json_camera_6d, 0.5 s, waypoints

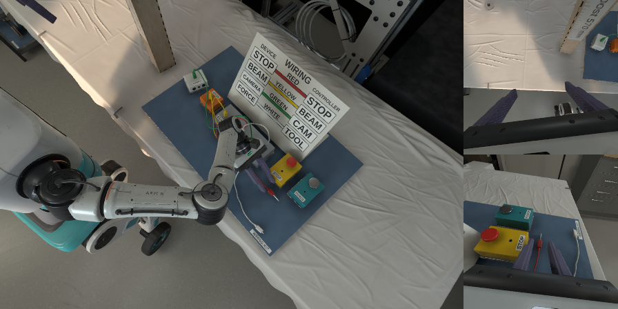R 128 108 935, 52 76 40, -73 63 -24, 38. L -635 -473 834, 16 11 98, 83 53 -20, 128. Base. Camera 976, 0 -36 -93
{"right": {"position": [0.128, 0.108, 0.935], "rotation": [0.435, 0.165, -0.885, -0.735, 0.633, -0.243], "gripper": 0.038}, "left": {"position": [-0.635, -0.473, 0.834], "rotation": [0.538, -0.843, 0.008, 0.827, 0.526, -0.199], "gripper": 0.128}, "base": [0.000, 0.000, 0.000]}

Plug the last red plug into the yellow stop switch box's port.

{"right": {"position": [0.143, 0.131, 0.956], "rotation": [0.436, 0.174, -0.883, -0.743, 0.623, -0.244], "gripper": 0.022}, "left": {"position": [-0.635, -0.473, 0.835], "rotation": [0.538, -0.843, 0.008, 0.827, 0.525, -0.199], "gripper": 0.128}, "base": [0.000, 0.000, 0.000]}
